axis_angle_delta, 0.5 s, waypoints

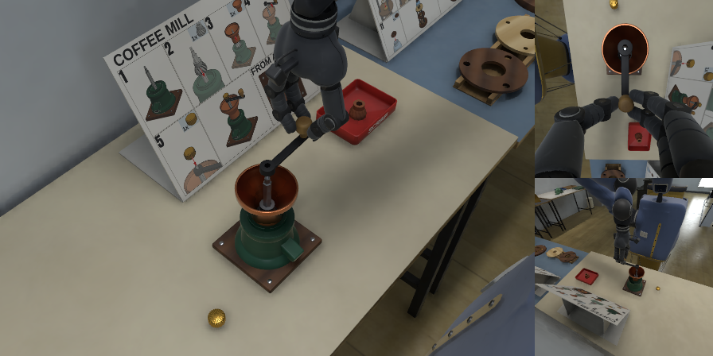R 508 -59 242, 0 0 -100, 100 0 0, 13, tips 0 -18 176, 15 18 178, -15 17 177. Camera 103 434 873, 45 -45 -77, -71 -70 0

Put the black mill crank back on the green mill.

position: 0.1 -0.1 -0.8; gripper: 0.0; thumb: 0.0 1.8 -0.8; index: 0.0 -1.5 -0.6; middle: 0.0 -1.4 -0.6
